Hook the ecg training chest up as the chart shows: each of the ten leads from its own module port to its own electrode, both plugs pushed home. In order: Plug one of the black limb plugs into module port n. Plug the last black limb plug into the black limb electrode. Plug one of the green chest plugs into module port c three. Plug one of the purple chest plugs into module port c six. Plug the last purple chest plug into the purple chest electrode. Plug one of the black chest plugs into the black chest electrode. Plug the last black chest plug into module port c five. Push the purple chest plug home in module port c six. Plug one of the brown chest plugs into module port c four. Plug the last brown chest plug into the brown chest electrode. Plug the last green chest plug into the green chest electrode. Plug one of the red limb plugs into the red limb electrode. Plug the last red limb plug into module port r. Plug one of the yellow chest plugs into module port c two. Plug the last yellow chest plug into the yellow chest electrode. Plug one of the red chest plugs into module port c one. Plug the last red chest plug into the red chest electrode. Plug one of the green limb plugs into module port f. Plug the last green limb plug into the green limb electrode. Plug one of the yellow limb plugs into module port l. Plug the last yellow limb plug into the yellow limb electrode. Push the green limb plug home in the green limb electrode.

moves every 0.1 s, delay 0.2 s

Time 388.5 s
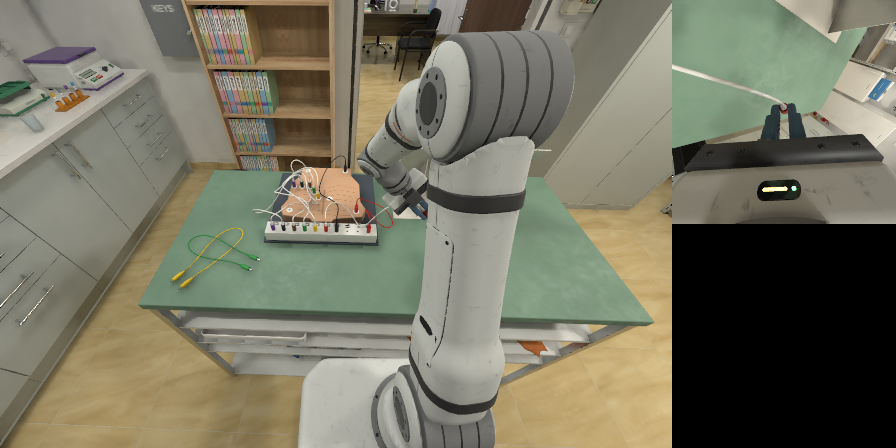C548 R561632373567574492571439535011e532524307 E500548

R491479503516510503500
R491480503516510503500
R491481502515510504500
R491482501515510504500
R491481501515511504500
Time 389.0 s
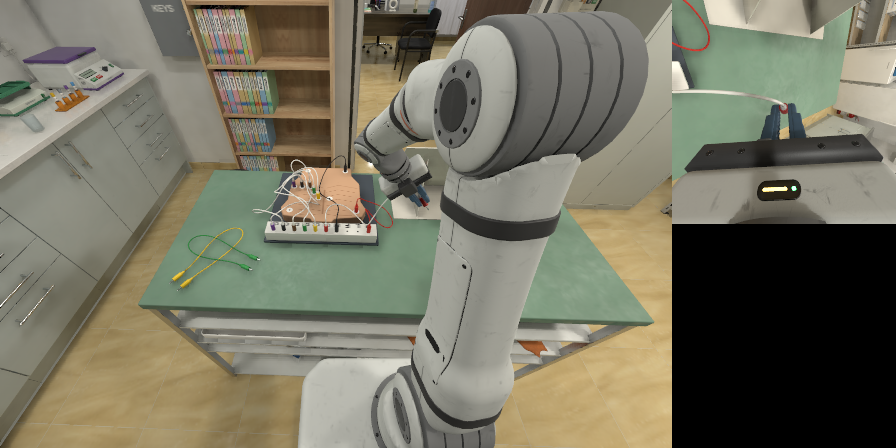C548 R557620376563578502578437501011e533519296 E500548

R491480501515511505500
R491480502515511505500
R491480502515511505500
R490480502515510506500
R491479502515510506500
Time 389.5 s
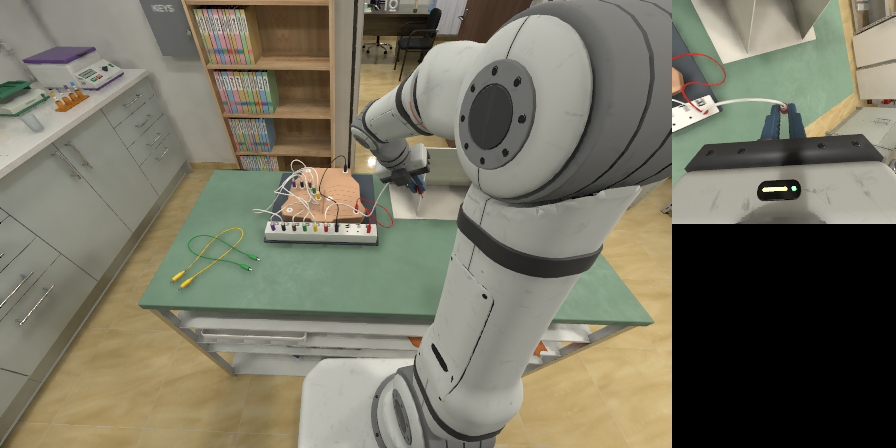C548 R551609378558580514579449465011e533516286 E500548

R491479502514511507500
R491480502514511507500
R491480502514510507500
R492479501514510507500
R490479503514511508500
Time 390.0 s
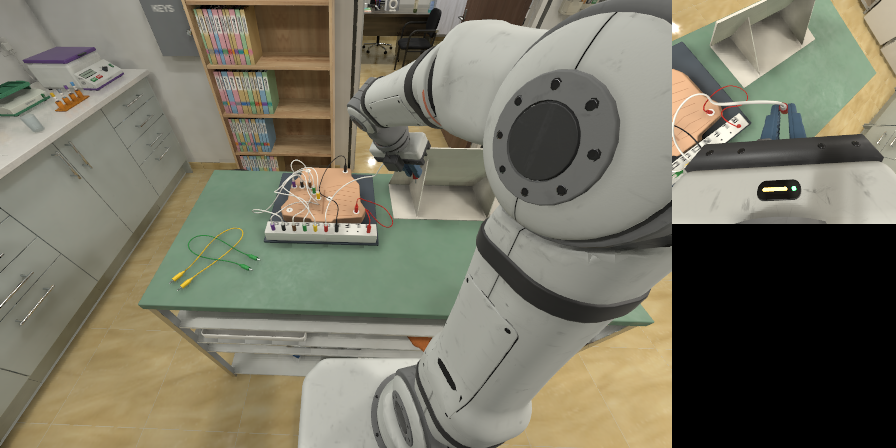C548 R546597380552582525574472439011e535515277 E500548

R487483508513510508500
R481493520510508506500
R475502533507505504500
R471510542503502502500
R470513543501501501500
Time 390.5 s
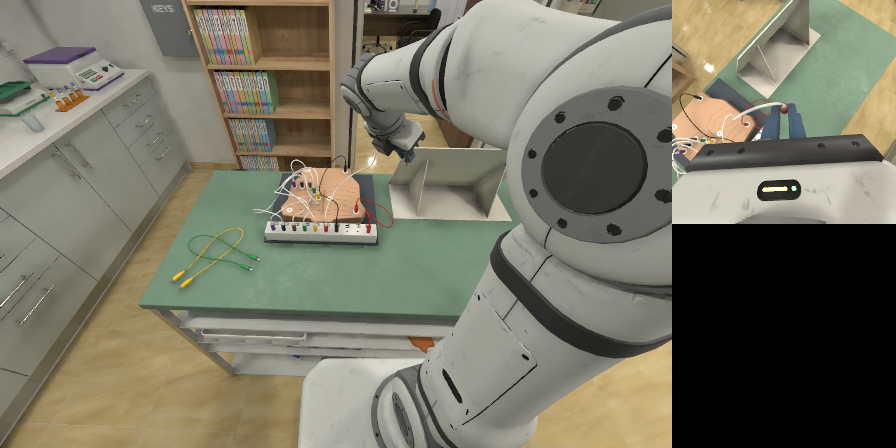C548 R540587385547581536563498422011e535514275 E500548

R470515542501500501500
R471517541
R471520538500496500500
R471525534500493500500
R471532526501489500500
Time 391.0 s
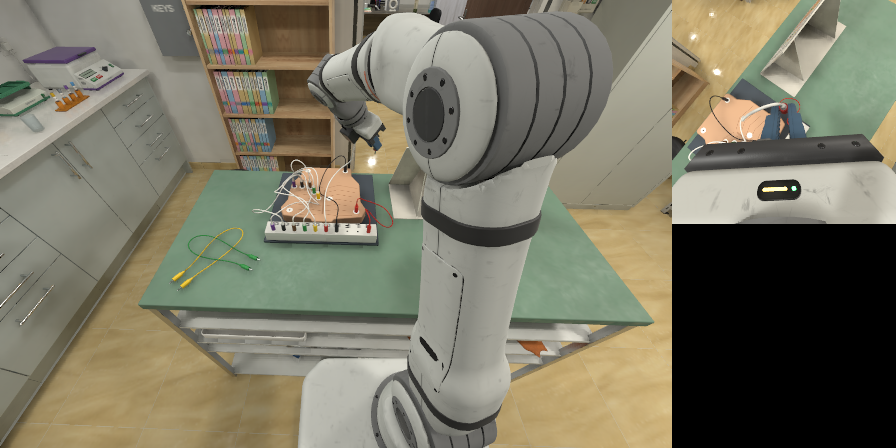C548 R524594407546581537561501421011e526521298 E500548

R472539520501485500500
R473543517500483500500
R473544516500482500500
R474546515500482500500
R476547512500481501500
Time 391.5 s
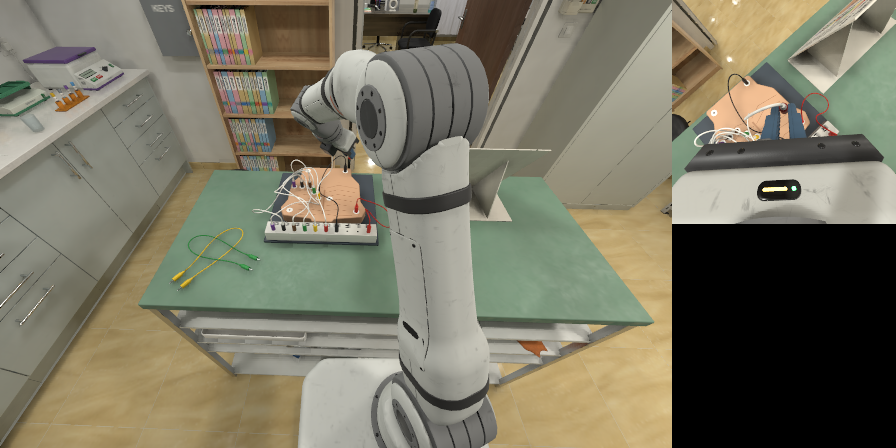C548 R508612421538581545576501435011e518528312 E500548

R478546510500480501500
R481545507500481500500
R486543504500484500500
R490539501500487501500
R496529500500492501500
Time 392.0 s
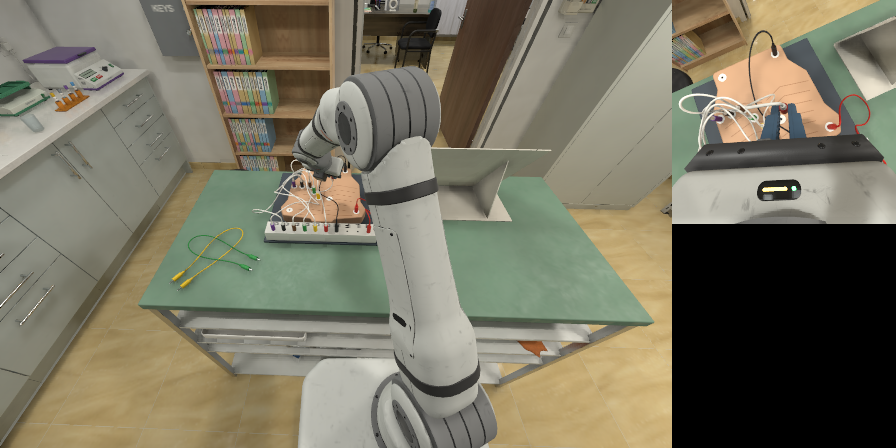C548 R495637427520581555593501464011e513536322 E500548

R500519499
R501510500
R501505500
hold
hold
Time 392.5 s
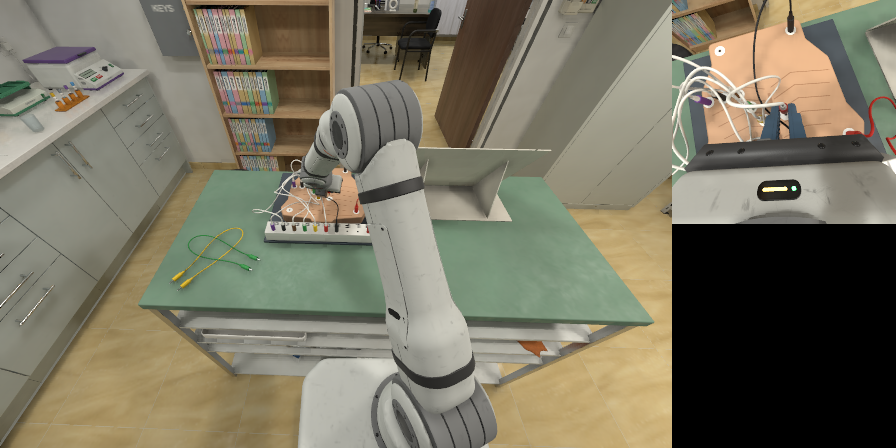C548 R492651427513581557597502476011e512541327 E500548

hold
R500502498
R500504497
R500505497
R500505498
R500505499
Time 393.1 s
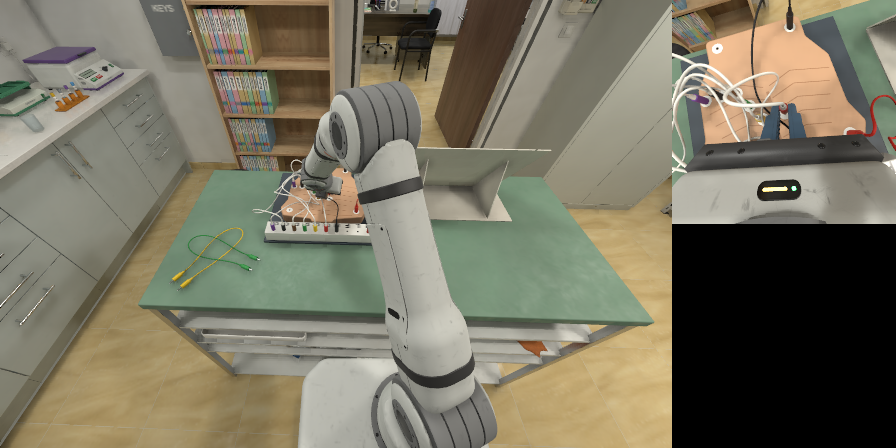C548 R492652426513581557597502476011e512541328 E500548

R500504500
R500503500
R501504500
R500505499
R500504499
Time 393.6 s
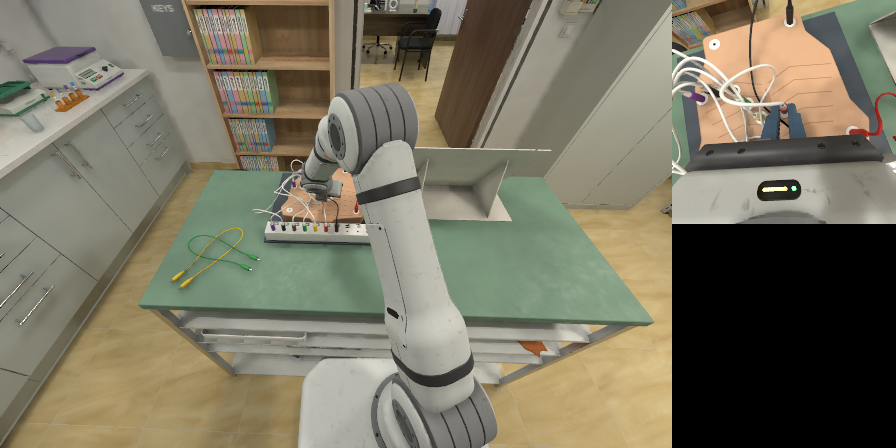C548 R492655426513581558597502476011e512542328 E500548

R500504499
hold
hold
hold
R501503499
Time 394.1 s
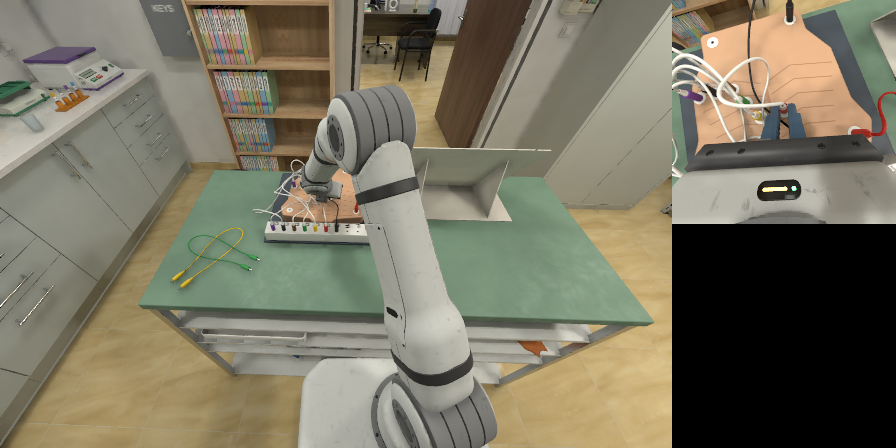C548 R492656426513581558597502476011e511543329 E500548

R501505499
R501507499
R502508499
R501509499
R501510499
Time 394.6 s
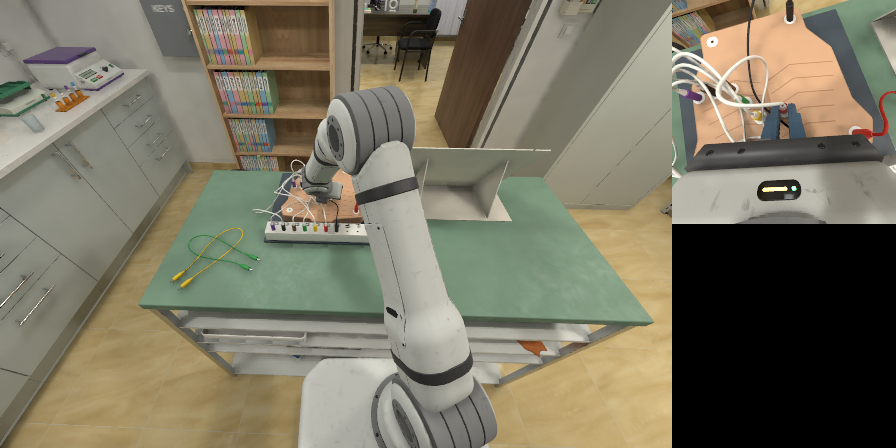C548 R492656426513580558597502476011e511543330 E500548

R501510499
R502512499
R502514499
R501516499
R501517499
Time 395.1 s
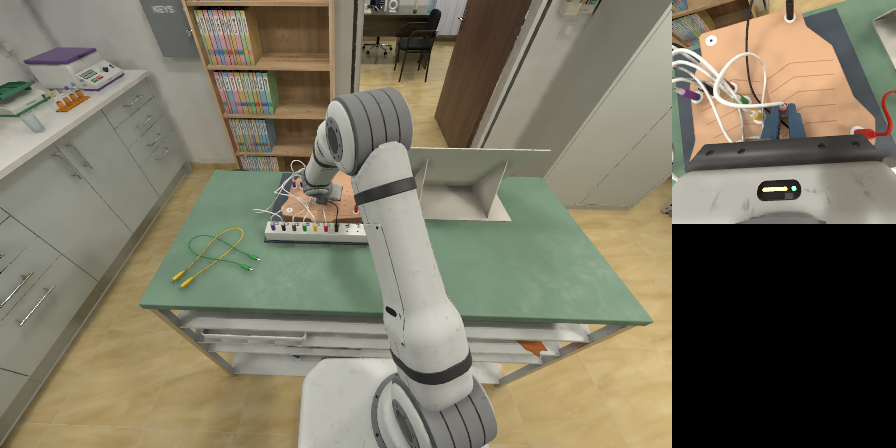C548 R492657427513580559597502476011e511544331 E500548

hold
hold
R501511499
R501506499
R501501499
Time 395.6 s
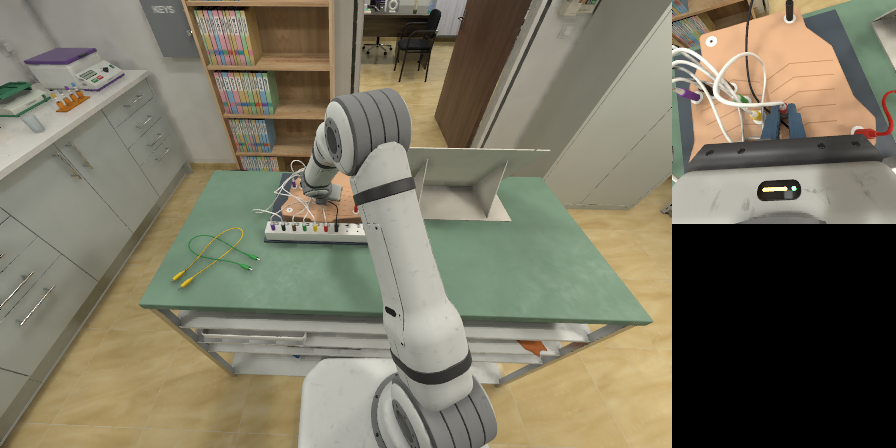C548 R492658427513579560597502476011e510544331 E500548

R501497499
R501496499
hold
hold
R501496499501501499514
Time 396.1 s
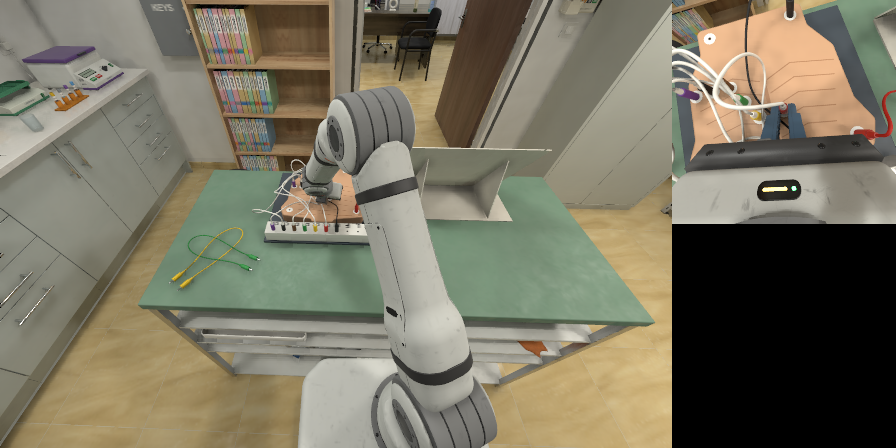C548 R492657426512581557597502476011e511543329 E500548

R501496499501501499511
hold
R501497499500500500500
hold
hold
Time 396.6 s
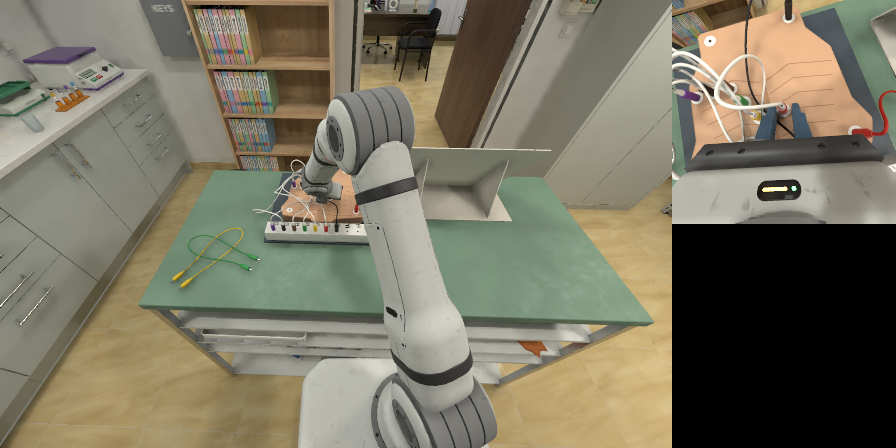C548 R493657426513581558597502475021e511543329 E500548

R500495497
R499487493
R497479489
R496475485
R495475485
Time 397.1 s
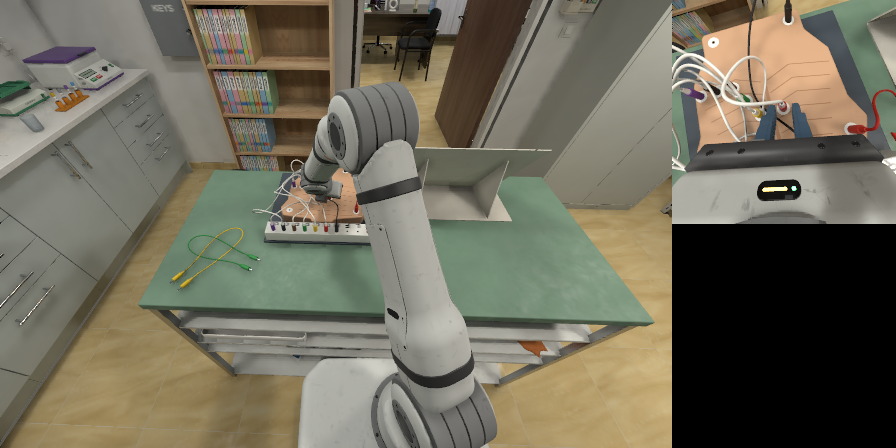C548 R492653424513581557597502475022e511541327 E500548

R496480488
R498488493
R499495497
hold
R500500499
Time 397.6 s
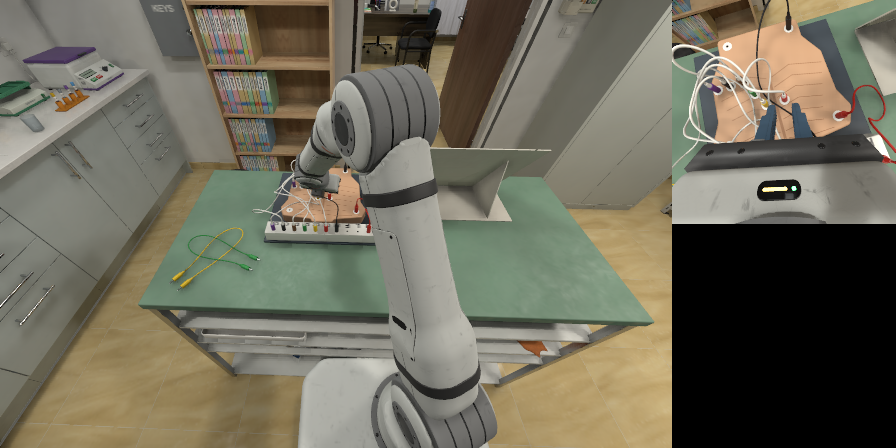C548 R490643418513581558597502475022e513534319 E500548

hold
hold
hold
R499492493500500500506
R498483485
R496473474
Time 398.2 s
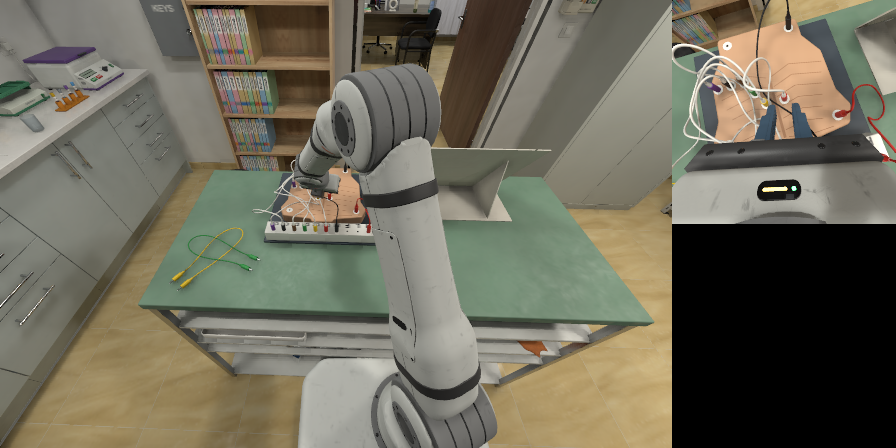C548 R490643418513581557597502475022e513534318 E500548

R493470468499499498500
R489476468497498493500
R485485471495497489500
R482496478492496486500
R482502484491495485500
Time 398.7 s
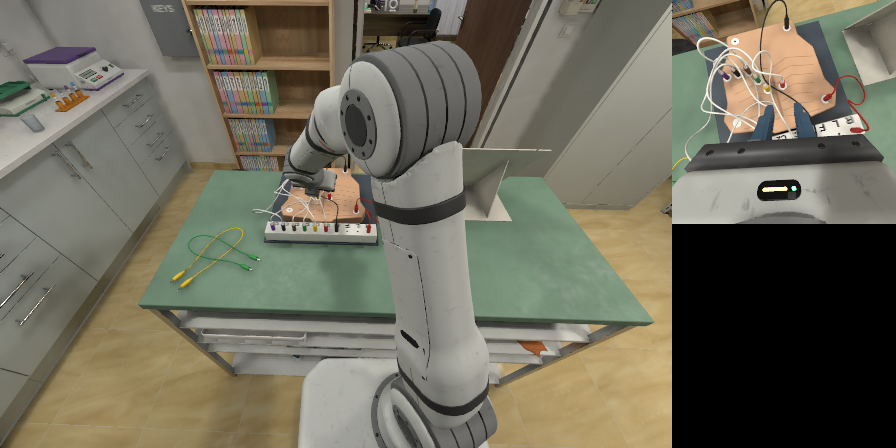C548 R487631405516581556597497477028e515526306 E500548

R482505487490494486500
R483505487489494487500
R484506487489494488500
R484506487488494488500
R484506487487494489500
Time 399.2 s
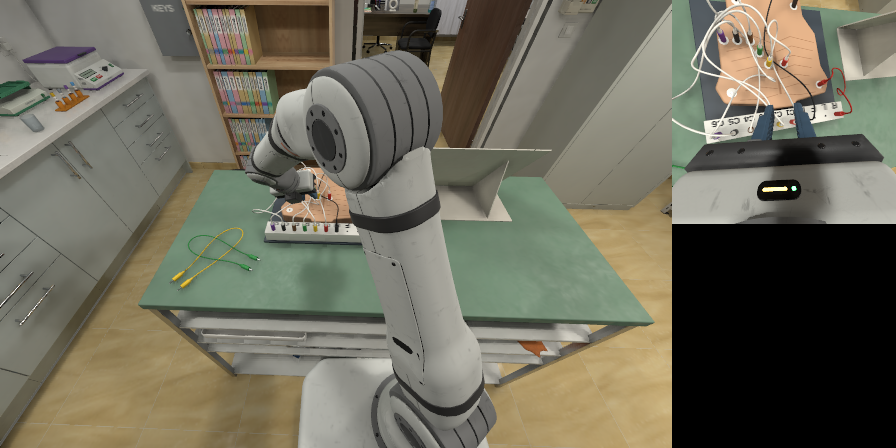C548 R478632395532583545595470489028e507528305 E500548

R484505487487494490500
R485504487487493491500
R485504489486493491500
R486503490486493492500
R486504490486493493500
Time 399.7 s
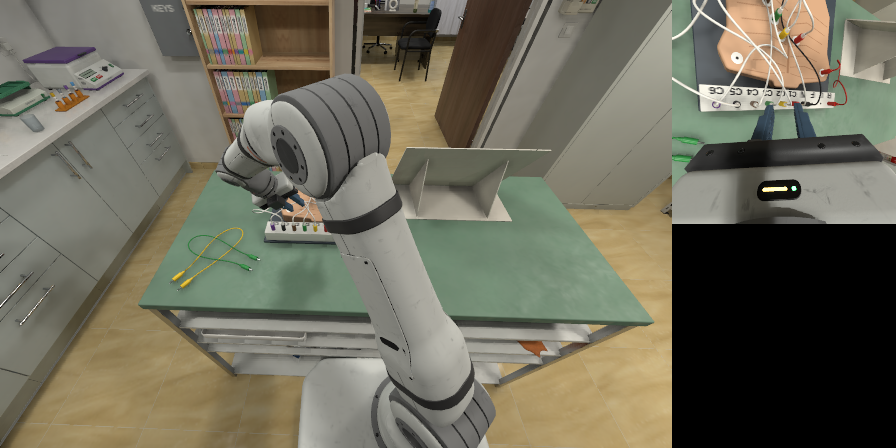C548 R470635387544585530587451510028e498534309 E500548

R486504489486493493500
R486504488485493494500
R486504489485493495500
R487504490485493495500
R487504490484493495500
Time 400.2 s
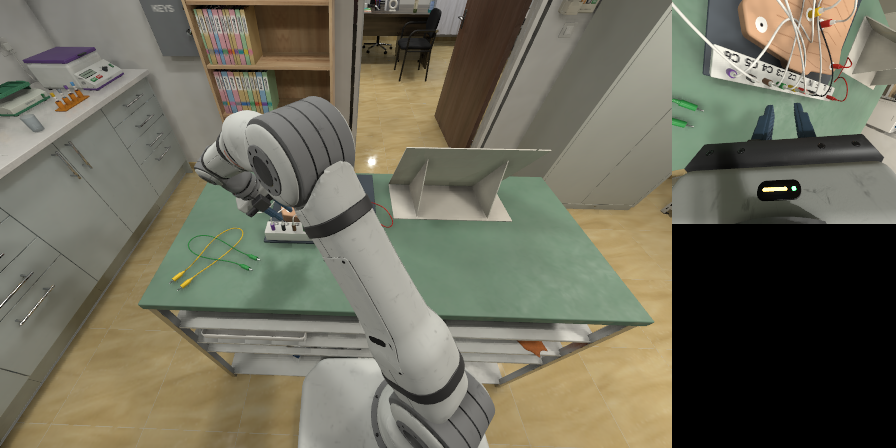C548 R462638380553584514577446535028e490541313 E500548

R487504490484493496500
R488504491484493497500
R488504491485493498500
R488504491485493498500
R488504490484492498500
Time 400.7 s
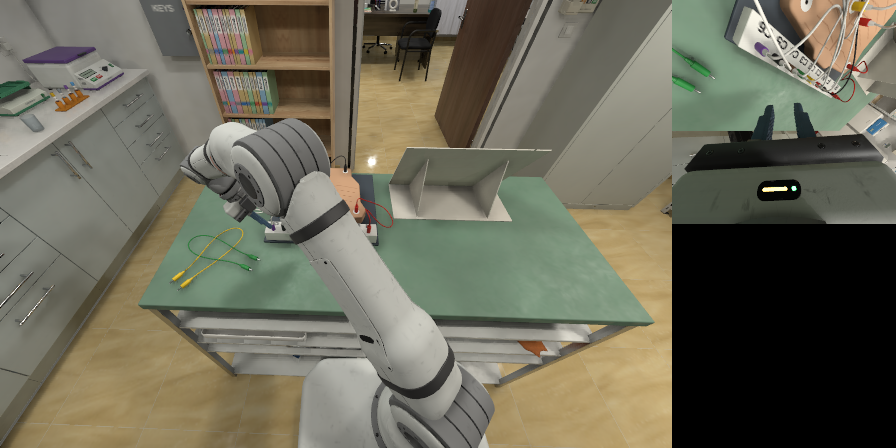C548 R455639374559581497566454559028e483549317 E500548

R487504490484492499500
R487504490484493499500
R488504490484493499500
R488505491484493500500
R487508491484493500500
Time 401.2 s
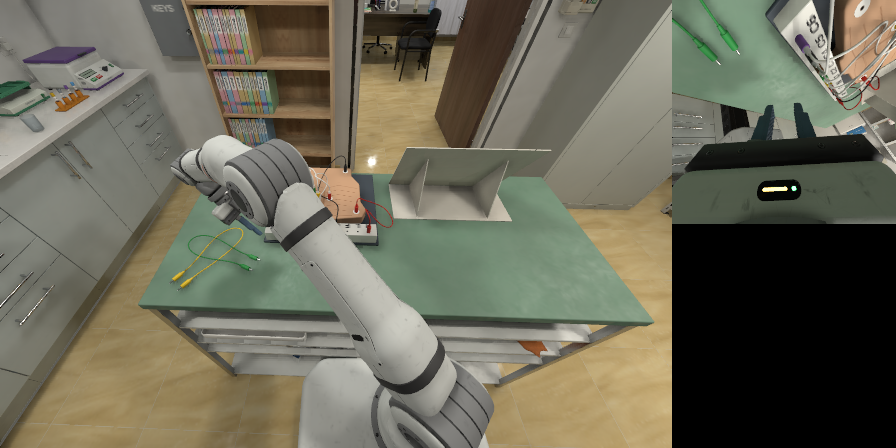C548 R449641368562576482555473579028e477558321 E500548

R486513492485493500500
R484525496489494500500
R484536501493497500500
R486539503496499500500
R488536504
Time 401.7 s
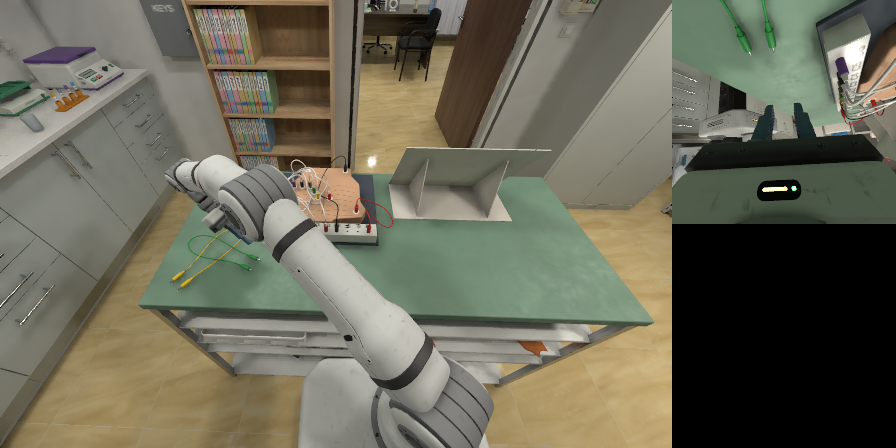C548 R442647364565570471544496590028e470572325 E500548

R492526503
R495518502
R497510501
R499505500
hold
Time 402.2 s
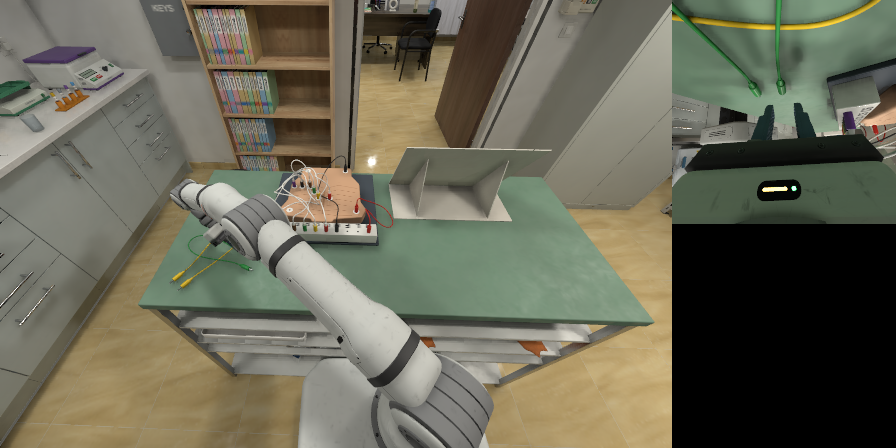C548 R436663365566568469544500590028e465589328 E500548

hold
R500499500
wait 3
R500502499
R500504499
R500506500
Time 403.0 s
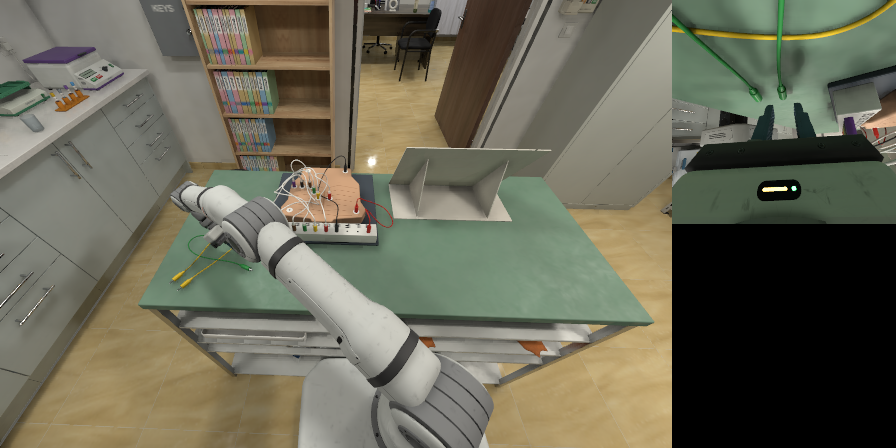C548 R436665365566569469544499590028e464590328 E500548

R500508500
R500509500
R500508500501499500500
R500507500
R500506500
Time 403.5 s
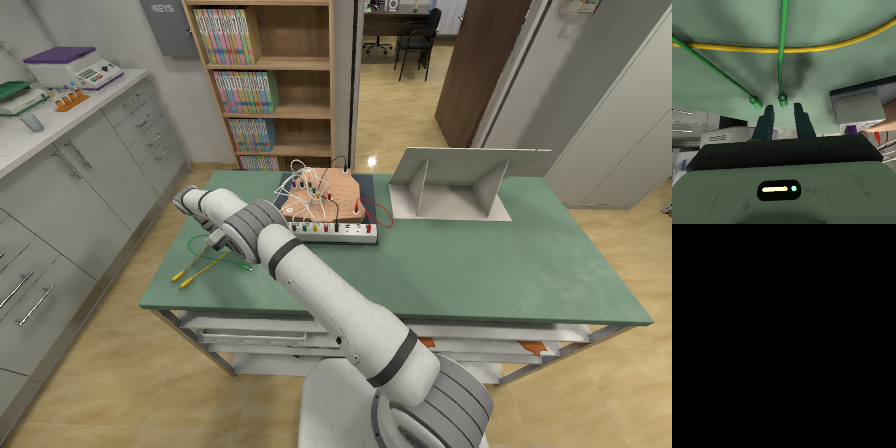C548 R436668365566569469544500590028e464592328 E500548

R500504500
R500503500
hold
hold
hold
